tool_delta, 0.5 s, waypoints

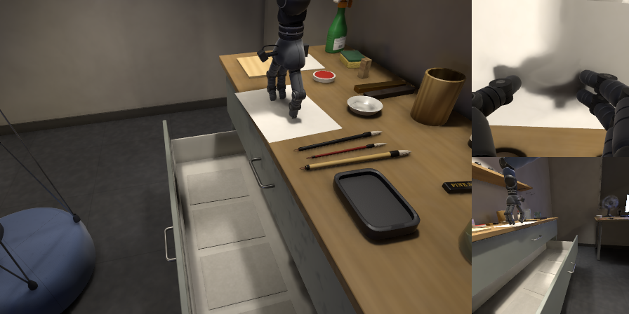R 129 405 771, 1 100 2, -29 -1 96, 81, tips 0 -53 176, 15 50 178, -15 50 178. Camera 890, -1 61 79, 100 2 0

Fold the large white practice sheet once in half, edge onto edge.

R504500505500501500495t500504501i500496501m500496500
